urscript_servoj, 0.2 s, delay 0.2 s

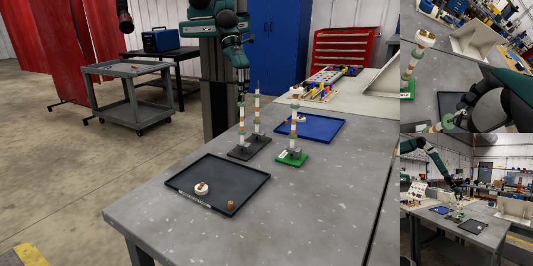R joints -48 55 91 -4 2, 484 488 245, -1 3 -100, 70 72 2, 6, tips 15 35 124, 21 56 125, 4 56 125. Torso joints 877. Base. Camera 1205 908 473, -69 -59 -42, -62 78 -8
servoj([-0.8298, 0.9612, 1.5886, -0.0714, 0.0411])
rq_move(240)
set_thumb([0.015, 0.035, 0.124])
set_index([0.021, 0.056, 0.125])
set_middle([0.004, 0.056, 0.125])
set_torso([0.877])
set_base([0.000, 0.000, 0.0000])

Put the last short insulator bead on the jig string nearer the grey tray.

rq_move(219)
set_thumb([0.015, 0.030, 0.124])
set_index([0.022, 0.060, 0.126])
set_middle([0.004, 0.061, 0.125])
set_base([0.000, 0.000, -0.0001])
